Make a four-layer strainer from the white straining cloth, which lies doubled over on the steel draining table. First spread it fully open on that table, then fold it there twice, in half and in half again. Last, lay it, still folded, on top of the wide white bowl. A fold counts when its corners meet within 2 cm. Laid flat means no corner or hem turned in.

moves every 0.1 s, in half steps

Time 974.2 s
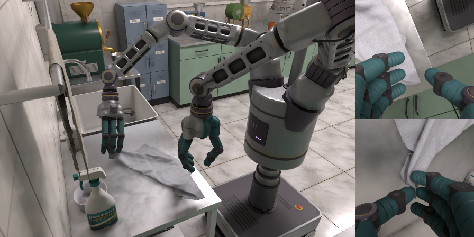C531 R419691498503581442546447429000t500486731i537504733m500513736r463502733e501564598 L522677460500600500600500501038t500535732i537468735m500468734r463468735e607525424

R502496501497470521500 L470490532500522500500e467526501
R502496501497470521500 L468492533500522500500e465528501
R504496498497470521500 L467492532500524500500e464526505
R503496500497470521500 L466494536500526500500e461524508
R504498501499470520500 L463496537499526502500e458528509
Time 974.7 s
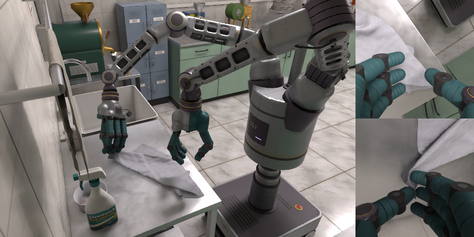C531 R419691499503581441574458447000t500486731i537504733m500513736r463502733e501566601 L513676469501600500598499478038t500535732i537468735m500468734r463468735e599530426

R502496501499472520500 L459494541499528502500
R504496498499474520500 L455494543500530503500
R503496500498478517500 L454496544502532501500
R503496500499482513500 L452496543500532503500
R502496501498488509500 L451496545499532502500
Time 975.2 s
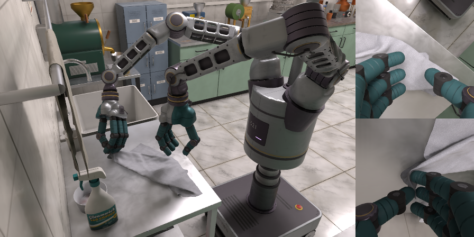C531 R419691499503581441589471464000t500486731i537504733m500513736r463502733e500568603 L501676481501600500587499452038t500535732i537468735m500468734r463468735e588536430

R503496500499492504500 L449498546500532503500e449538522
L449500546500532503500e450542521
L449502546500534503500e449542525
L448506548500534503500e447544531
L447510549499534504500e447546534
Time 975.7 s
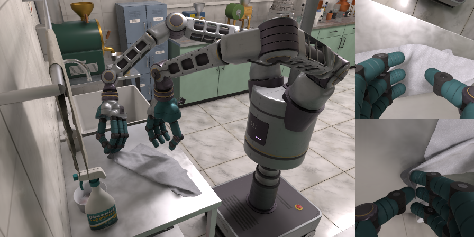C531 R419691499503581441590472466000t500486731i537504733m500513736r463502733e500569604 L486677493502600500568499427038t500535732i537468735m500468734r463468735e575546437

L445514548499534504500
L444518549499534504500
L443522551500534503500
L441524550500534503500
R504496498500498500500 L440526548500536506500
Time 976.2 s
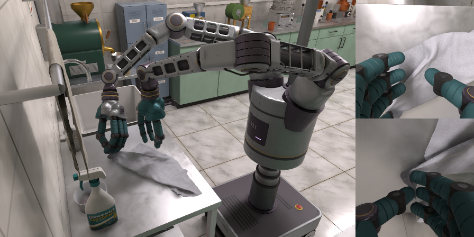C531 R419691499503581441590472466000t500486731i537504733m500513736r463502733e500568604 L471683507503600500541499409038t500535732i537468735m500468734r463468735e561558449

L441528550500536506500e453558552
L440528551500536506500e453562557
L442528548500534506500e458554561
R503496500 L463518531499520507500e473536540
L488504511499506507500
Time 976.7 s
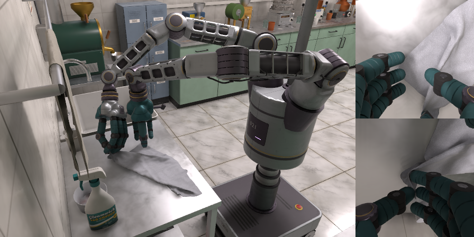C531 R419691499504581441590472467000t500486731i537504733m500513736r463502733e500569604 L457691518503600500516500401038t500535732i537468735m500468734r463468735e550572464

R504494498 L503494497499500507500
L504492495
hold
R502498501500500503500
L497502500
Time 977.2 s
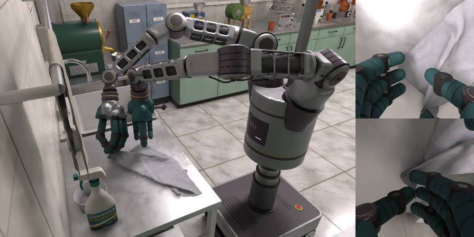C531 R419691499503581441590473467000t500486731i537504733m500513736r463502733e500568604 L457690518500600500516500401038t500535732i537468735m500468734r463468735e550571463

L489508504500498500500
L481514507
L478514507500498500500
L485510505
L494504500
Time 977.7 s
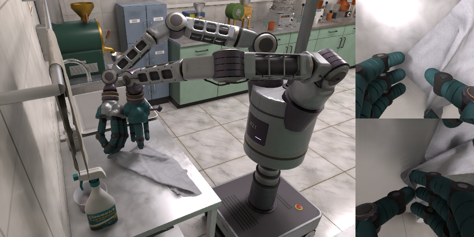C531 R419691499503581441590473467000t500486731i537504733m500513736r463502733e500568604 L452694519501600500517500401038t500535732i537468735m500468734r463468735e547576468

R504494498
hold
hold
hold
L503504500
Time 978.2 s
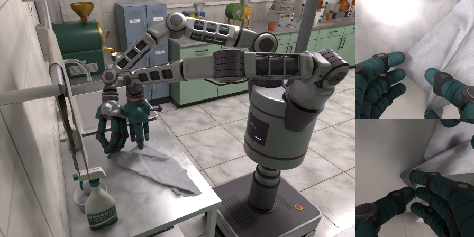C531 R419691499503581441590473467000t500486731i537504733m500513736r463502733e500568604 L452695519500600500517500401038t500535732i537468735m500468734r463468735e547575468

L504510498
L504514498
L503514500
L503514500
L503512500
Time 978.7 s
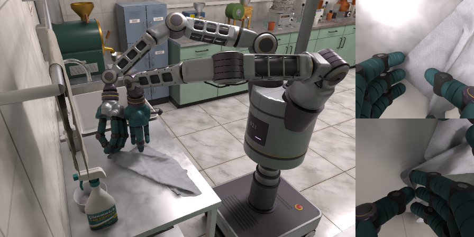C531 R419691499503581441590473467000t500486731i537504733m500513736r463502733e500568604 L453699519500600500517500401038t500535732i537468735m500468734r463468735e547578468

L501510498
L503512497
L504512498
L504512498
hold
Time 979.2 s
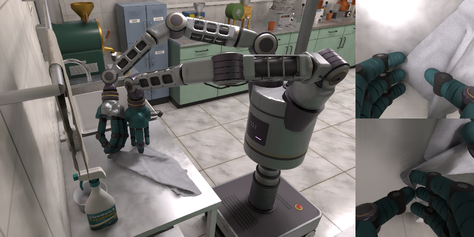C531 R419691499503581441590473467000t500486731i537504733m500513736r463502733e500568604 L452701519500600500517500401038t500535732i537468734m500469734r463468735e547579468

hold
Lm500499501
hold
Lt500498500i500502500m500501501r500503500
L504510498t500496500i500505500m500504500r500505500
Lm500504500r500505500
L504510498t500496500i500505500m500504500r500505500
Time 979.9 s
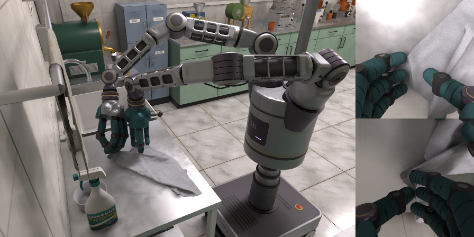C531 R419691499503581441590472467000t500486731i537504733m500513736r463502733e500569604 L452702519500600500517500401031t500531731i537472734m500472734r463472735e547579469

Lt500496501i500504500m500504501r500505500
L504510498i500504500r500505500
Lt500497501i500504500m500504501r500505500
Lt500496500i500504500m500504500r500505500
Lt500496500i500504500m500504500r500505500
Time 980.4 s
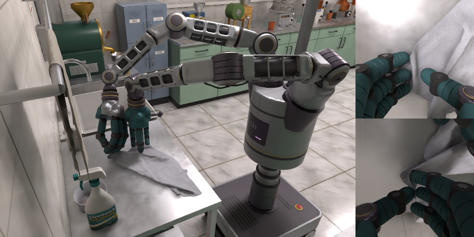C531 R419691499503581441590472467000t500486731i537504733m500513736r463502733e500569604 L452702519500600499517499401019t500526731i537478734m500479734r463480735e547579469

Lt500496500i500504500m500504500r500505500
Lt500497501i500504501m500503501r500505500
Lt500497501i500504501m500503501r500505500
Lt500497501i500504500m500504501r500505500
Lt500496500i500505500m500504500r500505500
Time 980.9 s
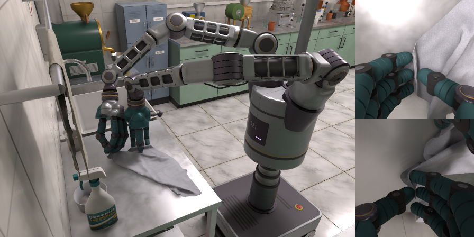C531 R419691499504581441590472467000t500486731i537504733m500513736r463502733e500569604 L452701519500600499517500401007t500520731i537484735m500485734r463487735e547579469

Lt500496500i500505500m500505500r500505500
Lt500496501i500505500m500504500r500505500
Li500505500m500504501r500505500
Lt500502501i500505500m500504500r500505500
Li500505500m500501500
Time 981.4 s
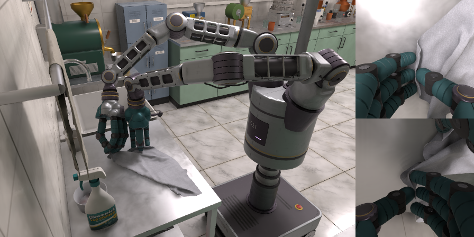C531 R419691499504581441590472467000t500486731i537504733m500513736r463502733e500569604 L452701519500600499517499401000t500517732i537491735m500489735r463494735e547579469

Li500505500m500499500
Lt500496499i500500499m500502499r500501499
Lt500492498i500501499m500504499r500502499
Lt500490497i500501498m500506498r500504498
L505510497
L505510494
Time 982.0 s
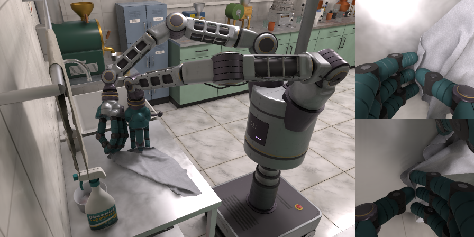C531 R419691499503581441590472467000t500486731i537504733m500513736r463502733e500569604 L452702519500600499517499401000t500516731i537495733m500488734r463498733e547579469

L507510492
L506510490
L506510490
L506510490
L506510487
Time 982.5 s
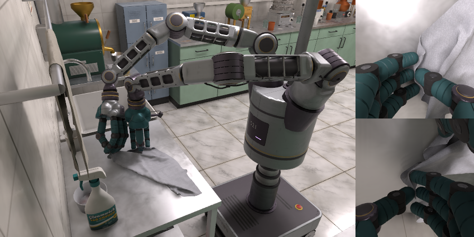C531 R419691499503581442590473467000t500486731i537504733m500513736r463502733e500568603 L453702518500600499517500401000t500515731i537495732m500487734r463499733e547579468

L506510487
L506510487
L506510487501498498500
L506510487e498524496
L506510487
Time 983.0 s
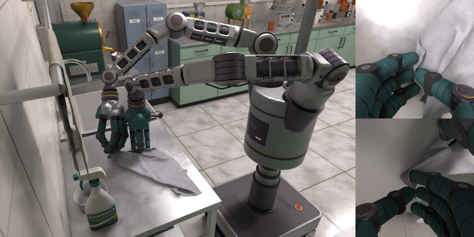C531 R419691499503581442590473467000t500486731i537504733m500513736r463502733e500568603 L453702516499600500517500401000t500515731i537495732m500487734r463499733e548579466

L506510487
L506510490
hold
hold
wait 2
L505506494
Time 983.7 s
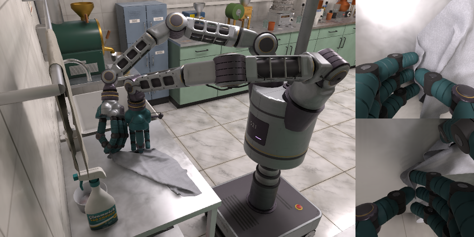C531 R419691499503581442590472467000t500486731i537504733m500513736r463502733e500568603 L453702515499600500517500401000t500515731i537495732m500487735r463499733e548579465

L505502494
L505492497
L504482498
L503470500
L503460500
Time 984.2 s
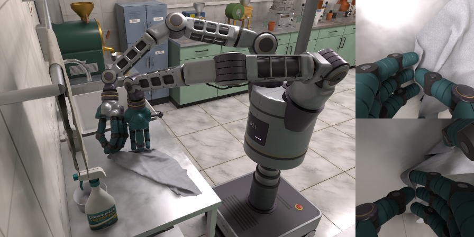C531 R419691499503581441590472467000t500486731i537504733m500513736r463502733e500568604 L453699514500600500517500402000t500515731i537495732m500487735r463499733e549577464

L503454500
L503452500
L503468500
hold
L504498498
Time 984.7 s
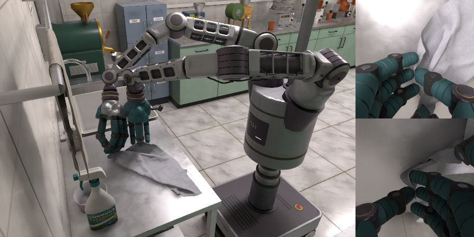C531 R419691499503581441590473467000t500486731i537504733m500513736r463502733e500568604 L453691515500600500517500402000t500515731i537495732m500487735r463499733e549572464

hold
hold
hold
R507466498502506494500 L526468507503506503500e513490476
R511438499505512491500 L551442515506512505500e529464451
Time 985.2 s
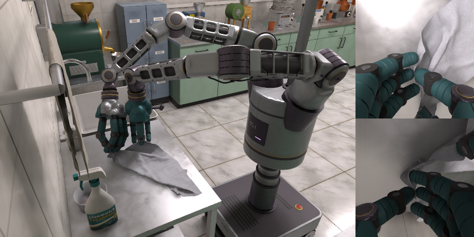C531 R419688498504581442589470464000t500486731i537504733m500513736r463502733e501567604 L456688516499600501515501401000t500515731i537495732m500487735r463499733e551571462

R515418495506514490500 L565422514508516507500e540450442
R519418493506514490500 L565422511510516504500
R518424489506514490500 L559424506510514501500
R516426488506514490500 L551424502510514501500
R517422486506512490500 L547422498510514501500
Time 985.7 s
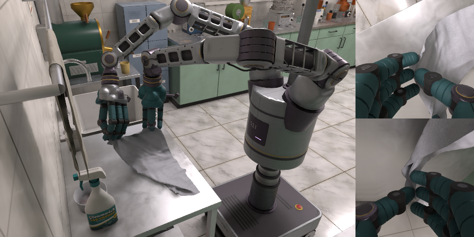C531 R423668497503584445580465451000t500486731i537504733m500513736r463502733e506550601 L471668518493599508501508400000t500514731i537495732m500487735r463499733e563555447

R520418486506510490500 L545420491508514499500e538476459
R523416480506510490500 L540416487508514499500e538480459
R522414477507510492500 L534412482510512501500e541478462
R528412471507510492500 L534408474509512502500e547474461
R530408468508510494500 L534404466509512502500e551474460
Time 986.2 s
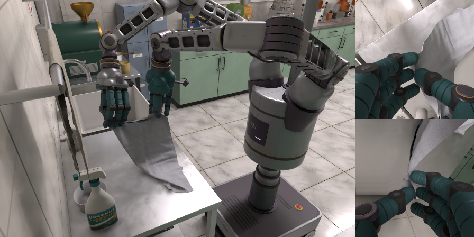C531 R429647491504586449571462441000t500486731i537504733m500513736r463502733e513535596 L480646514490598516489515402000t500514731i537495732m500487735r463499733e577544436

R534404461508510494500 L536400462509512502500e554474459
R535404456507510495500 L537400458509512502500e558476460
R538408453507508495500 L536404452509510502500e557478465
R538410451507508495500 L536406449509510502500e556482466
R539414446505508494500 L537410448507510504500e554486468
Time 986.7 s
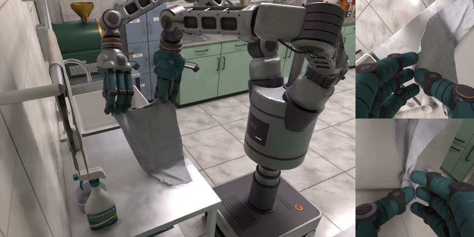C531 R438623480503589454564463432000t500486731i537504733m500513736r463502733e522522588 L488621502487596524478521405000t500514731i537495732m500487735r463499733e594535425

R540420445505508494500 L537416445506510502500e553490469
R537432445505506497500 L537426445506508502500e548492473
R536438444504506498500 L536434444504508501500e546496474
R537446442504504498500 L537442442504506501500
R538448441504504498500 L538446441506506500500
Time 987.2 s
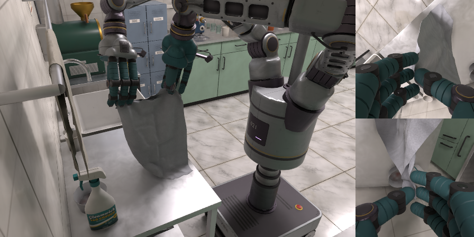C531 R447607465503591458558464427000t500486731i537504733m500513736r463502733e528516577 L497604487485594529471524407000t500514731i537495732m500487735r463499733e611531417

R538452438504504498500 L540448439506506502500i500501500
R539454436504504498500 L541452435506506502500
R541458432504502498500 L543456432504504501500e545510476
R540460429503502500500 L540458429504504501500t500493497m500509497
R543466426503504500500 L542462428504504501500
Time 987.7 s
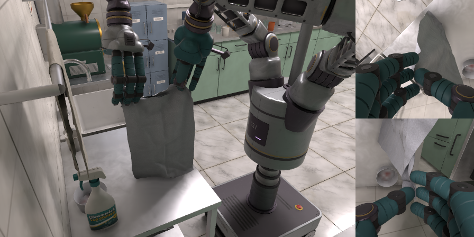C531 R457596447504592462555466424000t500486731i537504733m500513736r463502733e532517562 L507592469482592534466527410000t500514731i537496732m500487735r463499733e627531410

R543468426 L541466425503504500500
R543472423500502500500 L544472422503504500500
R539478428500502500500 L540476426e529516482
R527490454 L527486454501502498500
L509494487
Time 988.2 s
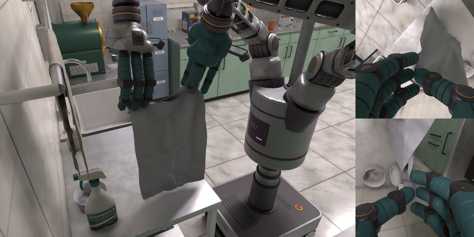C531 R466591429503593464554468422000t500486731i537504733m500513736r463502733e536521546 L516587451482591538463529412000t500514731i537496732m500487735r463499733e640533406

hold
R499494510
R502494507
L504496501
hold
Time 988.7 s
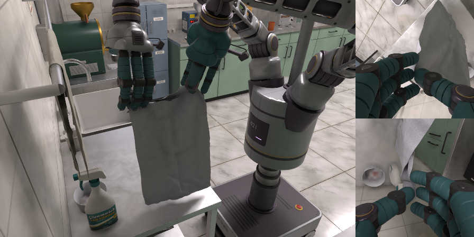C531 R466591430503593463554467423000t500486731i537504733m500513736r463502733e536520547 L516587452483591537463529412000t500514731i537496732m500487735r463499733e639533406

L503496503
hold
R502496504
hold
hold
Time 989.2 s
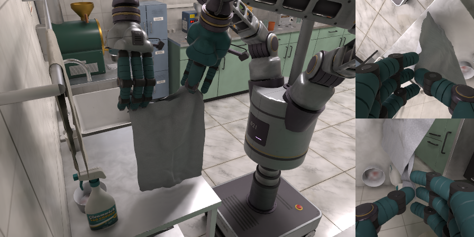C531 R466591430503593463554467422000t500486731i537504733m500513736r463502733e536520547 L516587452483591537463529412000t500514731i537496732m500487735r463499733e639532406

R502496504
hold
hold
hold
hold
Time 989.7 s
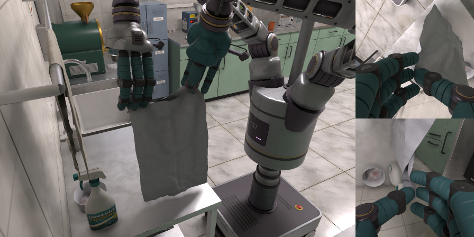C531 R465591430503593463554467423000t500486731i537504733m500513736r463502733e536521547 L516587452483591537463529412000t500514731i537496732m500487735r463499733e639532406

hold
hold
hold
hold
hold
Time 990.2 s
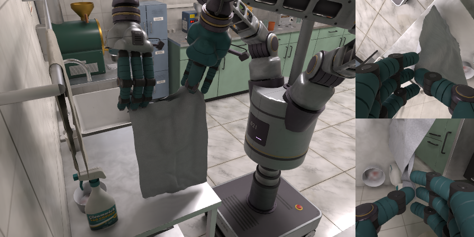C531 R466591430503593463554467423000t500486731i537504733m500513736r463502733e536521547 L516587452483591537463529412000t500514731i537496732m500487735r463499733e639532406

hold
R490508515 L491508513502500501500
R479520527500502500500 L481520525503500503500
R471530536500504497500 L473530535504500501500
R472530539500504497500 L473530537504500501500
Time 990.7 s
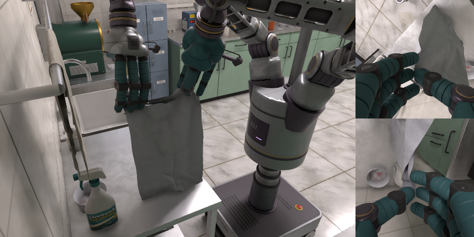C531 R461596435503593463552467421000t500486731i537504733m500513736r463502733e534521550 L511592457482590539463531412000t500514731i537496732m500487735r463499733e636535406

R473530540 L473530540505500504500
R476530543500504500500 L476532543
R478534547 L476534546505500504500
R475536553500504500500 L475536550e470530492
R474538557501502498500 L475542553503500503500
